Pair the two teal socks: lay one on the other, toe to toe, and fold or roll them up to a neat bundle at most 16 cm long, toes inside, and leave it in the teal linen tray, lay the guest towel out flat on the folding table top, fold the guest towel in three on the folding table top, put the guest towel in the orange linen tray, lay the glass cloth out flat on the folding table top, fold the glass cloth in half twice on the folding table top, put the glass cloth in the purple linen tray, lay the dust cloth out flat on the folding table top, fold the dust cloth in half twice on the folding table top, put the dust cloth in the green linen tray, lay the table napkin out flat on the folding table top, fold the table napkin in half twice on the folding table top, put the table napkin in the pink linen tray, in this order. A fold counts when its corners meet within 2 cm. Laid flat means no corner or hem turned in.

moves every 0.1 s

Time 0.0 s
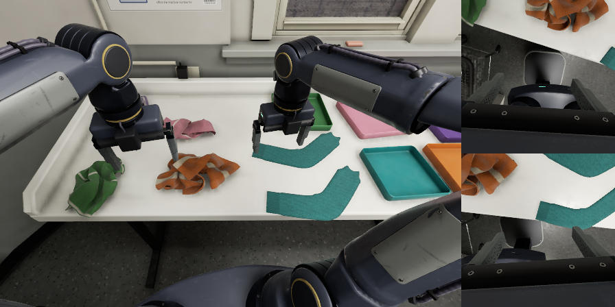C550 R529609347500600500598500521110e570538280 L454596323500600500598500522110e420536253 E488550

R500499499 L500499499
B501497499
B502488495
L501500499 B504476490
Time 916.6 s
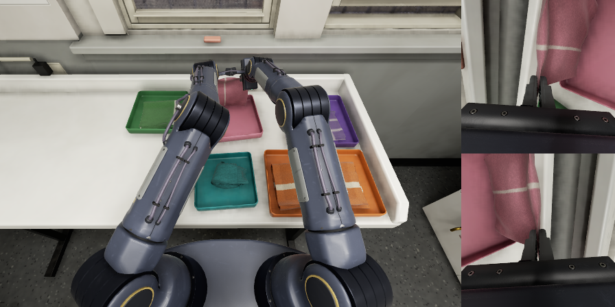C556 R510651447479569569490428569003e536584333 L479650442500569572510572431003e484584325 E500556

R500501496502500501500 L500501496502500500500
R501504493503500501500 L500502493503500500500
R502506490503501501500 L501504489503500501500
R502506487502501500500 L501505487502500501500
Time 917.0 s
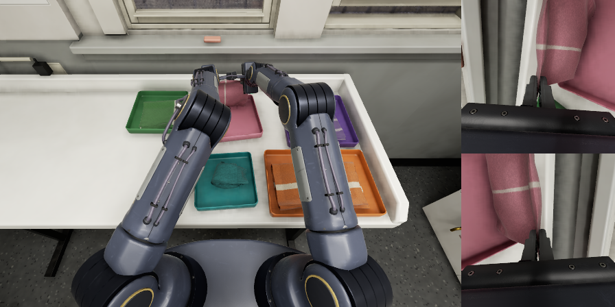C556 R511653444479566572492426566003e537581332 L479652440499567574510574434003e485582324 E500556

R501507486501500500500 L502507486
R502507486 L501507486499500500500
R502508486498500499500 L501508486498500499500
R502508486496500499500 L501508486497500499500e502499498
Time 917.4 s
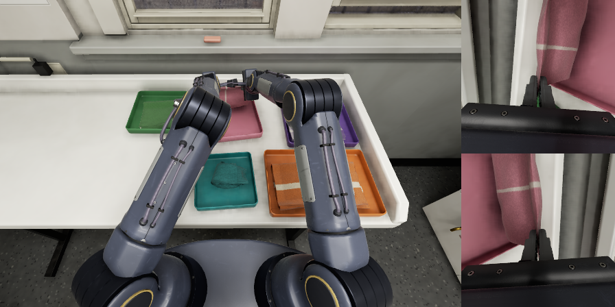C556 R512656440479567571491426567003e538577331 L480655435500567574510574433003e485578322 E500556

R501508486495500499500 L501509486496500499500e504501498
R502508487495500500500 L502509487495500500500
R501509487496500500500 L502509487495500500500
R502510487496500499500 L501510487496500499500
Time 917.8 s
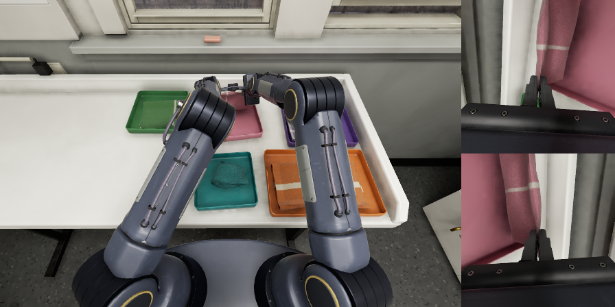C556 R512660434479572566491431572003e538576330 L481659429500572569510569428003e487577321 E500556

R501509487496500499500e495500500 L501510487496500499500
R501509488496500499500e496500500 L501509487496500499500
R501510488496500499500e498501500 L501510487496500500500
R502510487496500499500e500501501 L501509488497500499500
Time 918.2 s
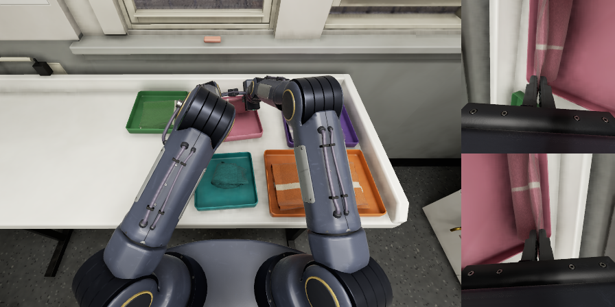C556 R513665429481576562489435576003e537575329 L481664425501576565511565425003e487577320 E500556

R502509488497500500500e500501500 L501510488497500499500
R502509488497500500500 L501509488497500499500
R502510488 L502510488497500500500
R501509489498500500500 L501509489497500500500
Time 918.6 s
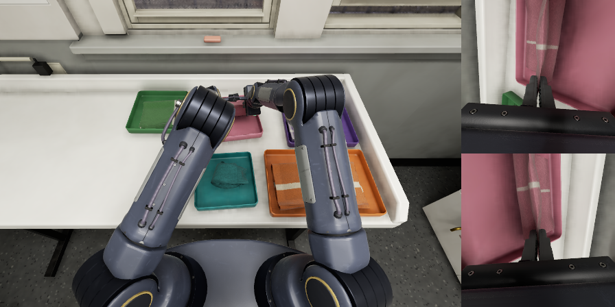C556 R514669425481578559490438578003e538574329 L482668420502578562511562422003e487576320 E500556

R501508491498500500500 L501508490
R501506493498500499500 L500506493498500500500
L500503496
R500500498 L500500498
